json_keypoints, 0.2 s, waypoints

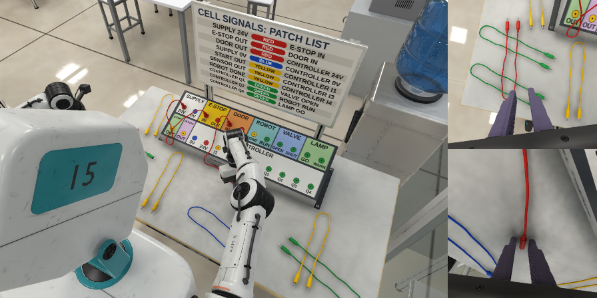R 496 -108 20, -35 -37 -86, 72 -69 0, 23. L 396 408 179, 18 0 -98, 37 -93 6, 23. Base. Camera 15 -272 981, 55 29 -79, 47 -88 0
{"right": {"points": [538.1, -63.7, 123.1, 480.3, -92.5, 19.6, 511.7, -122.6, 19.6]}, "left": {"points": [374.5, 408.0, 297.6, 403.7, 388.2, 180.9, 387.7, 428.6, 178.1]}, "base": [0.0, 0.0, 0.000]}

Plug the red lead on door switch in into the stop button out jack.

{"right": {"points": [537.8, -64.4, 123.8, 488.6, -100.5, 19.9, 503.3, -114.7, 19.9]}, "left": {"points": [372.9, 407.6, 297.2, 403.5, 388.0, 180.9, 387.7, 428.4, 178.0]}, "base": [-0.2, 0.0, 0.000]}
